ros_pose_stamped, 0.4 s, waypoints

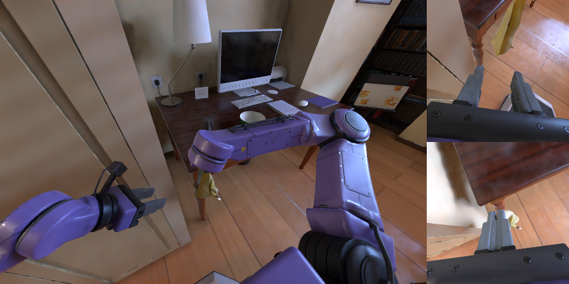R 443 -162 138, 60 -16 -78, -26 -97 0, 2. L 386 19 118, 31 -64 -70, -90 -44 0, 44. Camera 126 -38 504, 68 -34 -65, -45 -89 0
right_pose: {position: {x: 0.4428, y: -0.1621, z: 0.1378}, orientation: {x: 0.937, y: -0.121, z: 0.325, w: 0.044}}
right_gripper: {position: 0.0019}
left_pose: {position: {x: 0.3855, y: 0.0187, z: 0.1178}, orientation: {x: 0.783, y: -0.488, z: 0.327, w: 0.203}}
left_gripper: {position: 0.0440}

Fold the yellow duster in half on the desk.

right_pose: {position: {x: 0.4527, y: -0.1786, z: 0.2312}, orientation: {x: 0.943, y: -0.014, z: 0.333, w: 0.007}}
right_gripper: {position: 0.0000}
left_pose: {position: {x: 0.3853, y: 0.0185, z: 0.1179}, orientation: {x: 0.783, y: -0.488, z: 0.327, w: 0.203}}
